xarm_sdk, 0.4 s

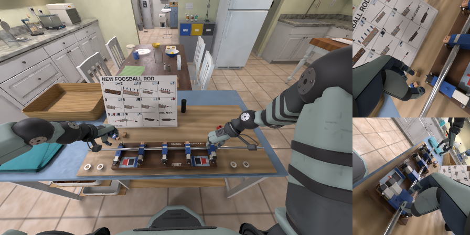R 396 -175 919, -1 0 -100, 0 100 0, 10, tips 13 23 104, 13 54 105, 6 37 53, -8 36 47. L 437 287 936, -1 0 -100, -94 35 1, 21, tips 12 -16 104, 12 -63 105, 5 -37 63, -9 -34 55. Base. Camera 133 0 1412, 68 -2 -73, -2 -100 0
right.set_servo_cartesian([395.9, -175.0, 918.9, 179.9, -0.4, 179.9])
right.set_gripper_position(102)
right.move_thumb(13.0, 23.3, 103.9)
right.move_index(12.6, 53.8, 104.9)
right.move_middle(5.9, 37.5, 53.0)
right.move_ring(-8.2, 35.7, 46.7)
left.set_servo_cartesian([437.4, 287.2, 936.2, 179.6, -0.4, -110.3])
left.set_gripper_position(222)
left.move_thumb(12.3, -16.1, 104.3)
left.move_index(12.3, -62.7, 105.3)
left.move_middle(5.0, -36.8, 62.6)
left.move_ring(-8.7, -34.1, 55.1)
base.move(0.0, 0.0, 0.0)

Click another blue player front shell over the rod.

right.set_servo_cartesian([395.9, -175.6, 914.1, 179.9, -0.3, 179.9])
right.set_gripper_position(0)
right.move_thumb(16.7, 52.2, 91.9)
right.move_index(18.6, 25.8, 91.9)
right.move_middle(5.8, 37.5, 52.9)
right.move_ring(-8.2, 35.8, 46.6)
left.set_servo_cartesian([437.6, 286.8, 936.2, 179.6, -0.4, -110.3])
left.set_gripper_position(225)
left.move_thumb(12.4, -15.9, 104.3)
left.move_index(12.1, -62.9, 105.3)
left.move_middle(4.9, -37.2, 63.0)
left.move_ring(-8.7, -34.2, 54.4)
base.move(0.0, 0.1, 0.0)
